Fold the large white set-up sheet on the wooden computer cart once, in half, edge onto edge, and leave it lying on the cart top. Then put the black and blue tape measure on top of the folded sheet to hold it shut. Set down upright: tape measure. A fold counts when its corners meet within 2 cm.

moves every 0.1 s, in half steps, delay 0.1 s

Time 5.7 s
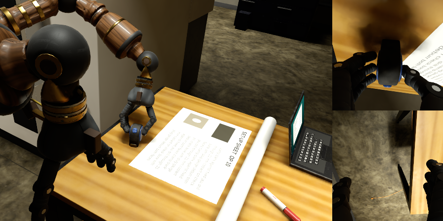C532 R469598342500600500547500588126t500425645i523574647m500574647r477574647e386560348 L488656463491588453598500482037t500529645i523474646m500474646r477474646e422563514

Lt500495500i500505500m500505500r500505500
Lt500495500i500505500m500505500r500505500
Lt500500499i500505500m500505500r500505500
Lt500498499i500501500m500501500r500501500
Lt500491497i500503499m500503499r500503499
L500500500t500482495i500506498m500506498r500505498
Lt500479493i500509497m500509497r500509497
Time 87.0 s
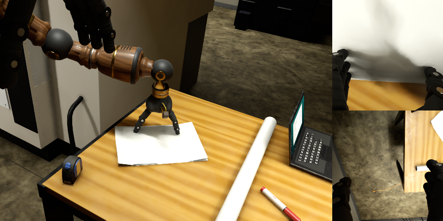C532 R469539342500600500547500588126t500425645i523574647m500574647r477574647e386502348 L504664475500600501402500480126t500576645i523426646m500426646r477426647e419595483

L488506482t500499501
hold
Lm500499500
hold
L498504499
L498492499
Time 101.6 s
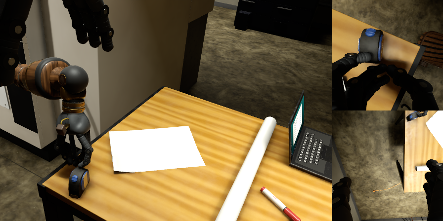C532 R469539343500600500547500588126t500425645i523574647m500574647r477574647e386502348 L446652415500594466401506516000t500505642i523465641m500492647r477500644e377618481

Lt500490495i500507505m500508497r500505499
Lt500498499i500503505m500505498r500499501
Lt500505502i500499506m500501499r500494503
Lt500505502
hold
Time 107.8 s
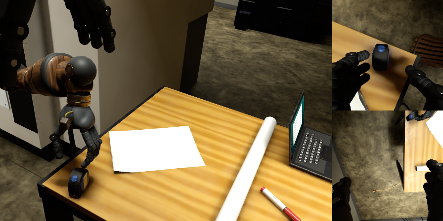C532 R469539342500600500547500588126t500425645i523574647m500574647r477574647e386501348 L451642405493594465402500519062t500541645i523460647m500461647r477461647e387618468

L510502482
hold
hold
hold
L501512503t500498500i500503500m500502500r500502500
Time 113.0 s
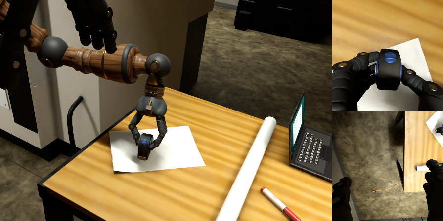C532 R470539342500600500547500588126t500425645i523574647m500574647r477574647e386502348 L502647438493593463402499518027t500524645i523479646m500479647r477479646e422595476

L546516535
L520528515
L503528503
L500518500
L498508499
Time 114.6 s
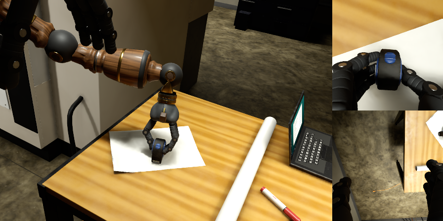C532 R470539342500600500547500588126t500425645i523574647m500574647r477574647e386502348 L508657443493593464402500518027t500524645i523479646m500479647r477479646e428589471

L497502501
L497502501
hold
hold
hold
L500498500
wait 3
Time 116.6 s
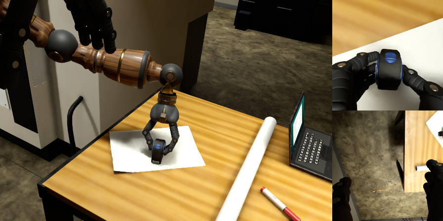C532 R470539342500600500547500588126t500425645i523574647m500574647r477574647e386502348 L508657443493593464402500518033t500527645i523477647m500476647r477476647e428589471

Lt500513500i500487500m500487500r500487500
Lt500510500
hold
hold
Li500498500m500498500
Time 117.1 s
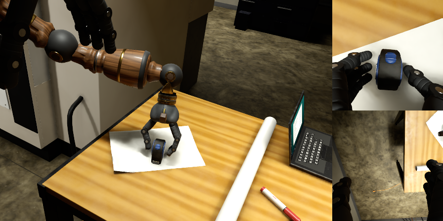C532 R470539342500600500547500588126t500425645i523574647m500574647r477574647e386502348 L508657443493593464402500518057t500538645i523463647m500463647r477464647e428589471

Lr500499500
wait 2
L498488499
L498472499
L499456502
L499444502
L501436503
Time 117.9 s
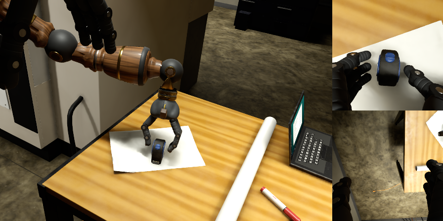C532 R470539342500600500547500588126t500425645i523574647m500574647r477574647e386502348 L508650443494593464402500518057t500538645i523463647m500463647r477463647e427589474

L507430505497500501500
L515424515493498506500
L524420525487496510500
L530424541482492512500
L528436551479488513500
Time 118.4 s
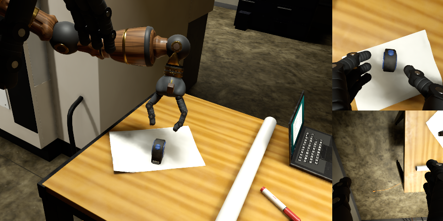C532 R469539342500600500547500588126t500425645i523574647m500574647r477574647e386502348 L512630447490590457401497516058t500538645i523463647m500463647r477463647e433579477

L520452545480490511500
L511468531486492507500
L505484515
L500494504
L498498499500500500500
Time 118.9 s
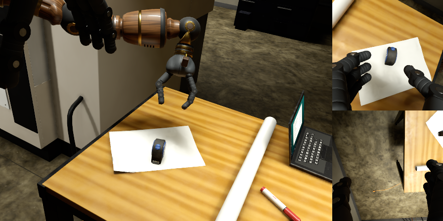C532 R470539342500600500547500588126t500425645i523574647m500574647r477574647e386502348 L516621456488583446401491509058t500538645i523463647m500463647r477463647e438569479

hold
hold
hold
hold
hold
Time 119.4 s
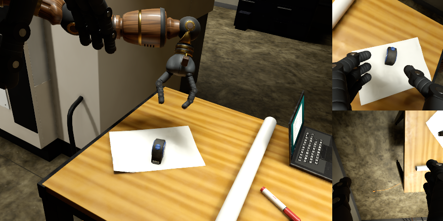C532 R470539342500600500547500588126t500425645i523574647m500574647r477574647e386502348 L516621456488583446401491509058t500538645i523463647m500463647r477463647e438569479

hold
hold
hold
hold
hold
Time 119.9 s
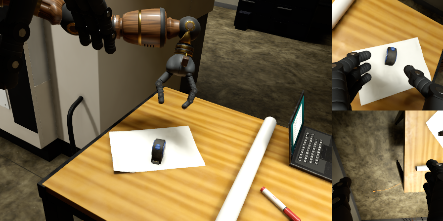C532 R470539342500600500547500588126t500425645i523574647m500574647r477574647e386502348 L516621455488583446401491509058t500538645i523463647m500463647r477463647e438569479

hold
hold
hold
hold
hold
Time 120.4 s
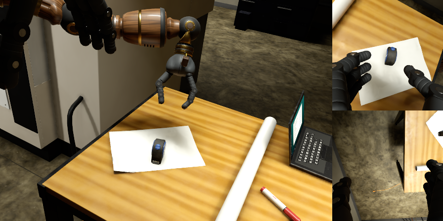C532 R470539342500600500547500588126t500425645i523574647m500574647r477574647e386502348 L516621455488583446401491509058t500538645i523463647m500463647r477463647e438569479

done
